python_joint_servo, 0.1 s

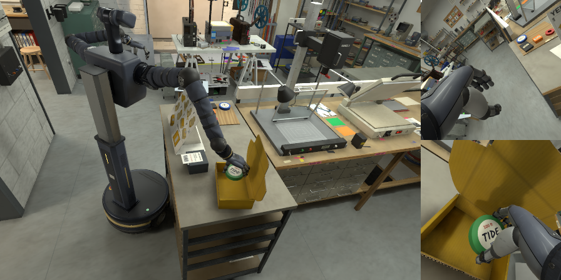R joints 34 120 -126 77 65 29 72, -6 -794 999, 0 1 -100, 56 -83 0, 89, tips 15 -5 125, 21 97 125, 4 99 125, -13 94 122, -28 92 108. L joints 89 78 -75 132 87 -55 16, 443 210 1201, 13 -11 -98, -75 64 -17, 44, tips 15 -17 124, 21 -76 125, 4 -76 125, -13 -76 121, -28 -79 110. Torso joints 809. Base. Camera -805 -1044 1860, 69 35 -63, 50 -86 8
right.servo_j([0.600, 2.094, -2.199, 1.340, 1.136, 0.507, 1.258])
right.gripper.move(0.089)
right.move_thumb(0.015, -0.005, 0.125)
right.move_index(0.021, 0.097, 0.125)
right.move_middle(0.004, 0.099, 0.125)
right.move_ring(-0.013, 0.094, 0.122)
right.move_little(-0.028, 0.092, 0.108)
left.servo_j([1.554, 1.368, -1.307, 2.296, 1.525, -0.963, 0.283])
left.gripper.move(0.044)
left.move_thumb(0.015, -0.017, 0.124)
left.move_index(0.021, -0.076, 0.125)
left.move_middle(0.004, -0.076, 0.125)
left.move_ring(-0.013, -0.076, 0.121)
left.move_little(-0.028, -0.079, 0.110)
torso.move(0.809)
base.move(0.000, 0.000, 0.000)

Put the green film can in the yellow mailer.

right.servo_j([0.683, 2.010, -2.372, 1.179, 1.149, 0.612, 1.308])
right.gripper.move(0.074)
right.move_thumb(0.014, 0.035, 0.126)
right.move_index(0.020, 0.074, 0.126)
right.move_middle(0.005, 0.081, 0.124)
right.move_ring(-0.012, 0.089, 0.122)
left.servo_j([1.554, 1.370, -1.307, 2.296, 1.526, -0.962, 0.281])
left.gripper.move(0.043)
left.move_index(0.020, -0.076, 0.125)
left.move_middle(0.004, -0.077, 0.125)
left.move_ring(-0.013, -0.077, 0.121)
left.move_little(-0.028, -0.079, 0.109)
